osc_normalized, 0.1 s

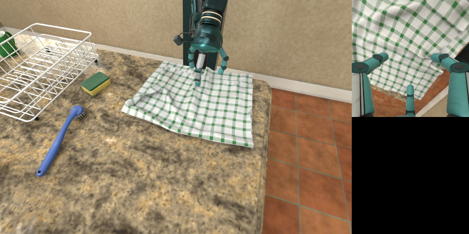R 469 145 81, 9 0 -100, -100 4 -9, 105, tips 0 -63 153, 52 30 152, -52 30 153. Camera 988 247 498, -57 -24 -79, -34 94 -4

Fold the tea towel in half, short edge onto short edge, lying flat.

[-0.078, 0.005, 0.004, 0.004, -0.008, -0.004, -0.30, 0.000, 0.011, 0.000, -0.018, -0.010, 0.000, -0.013, 0.008, 0.000]
